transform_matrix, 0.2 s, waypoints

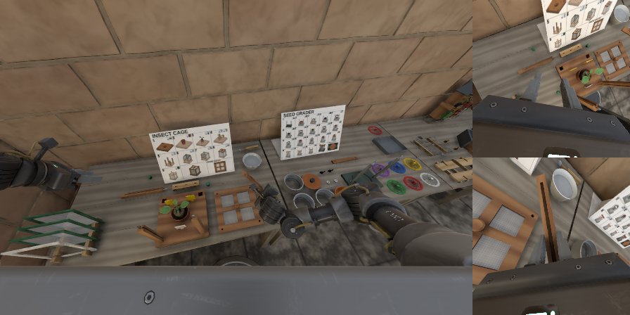R 477 -129 121, 72 0 -69, 57 -55 61, 21. L 408 496 361, 45 -21 -87, -42 -91 0, 38. Base. Head 0 52. Camera 125 0 830, 62 0 -79, 0 -100 0
right matrix: 0.381 0.574 0.725 0.477 0.836 -0.548 -0.005 -0.129 0.395 0.608 -0.689 0.121; gripper: 0.021
left matrix: 0.785 -0.424 0.452 0.408 -0.367 -0.906 -0.212 0.496 0.499 0.000 -0.866 0.361; gripper: 0.038
base: 0.000 0.000 0.000
head: 0.001 0.906

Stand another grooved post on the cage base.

right matrix: 0.051 0.693 0.720 0.478 0.994 -0.102 0.028 -0.068 0.093 0.714 -0.694 0.146; gripper: 0.009
left matrix: 0.787 -0.421 0.451 0.408 -0.365 -0.907 -0.210 0.496 0.498 0.001 -0.867 0.361
base: 0.000 0.000 -0.001
